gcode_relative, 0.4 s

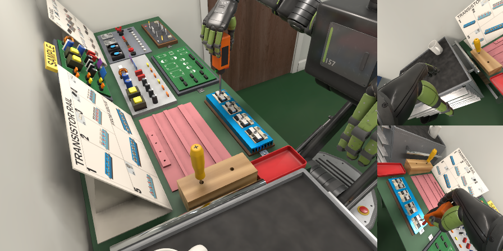R 379 -222 1020, 3 -4 -100, 91 41 1, 32, tips 27 24 124, 19 73 125, 3 69 125, -12 64 120, -27 67 109. L 457 289 1124, 0 0 -100, -100 0 0, 96, tips 15 12 123, 21 -106 124, 4 -106 125, -13 -107 122, -28 -104 102. Base. Camera 814 425 1431, -30 -67 -68, -87 49 -10

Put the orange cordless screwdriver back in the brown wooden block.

T1 G91 G1 X-2.6 Y-1.9 Z0.3 A0.1 B0.3 C13.9 S14.9
T1 M100 (thumb) -4.6 0.0 -1.1
T1 M100 (index) 0.5 -1.0 -0.4
T1 M100 (ring) -0.2 -2.5 -0.4
T2 G91 G1 X-0.1 Y0.3 Z-0.1
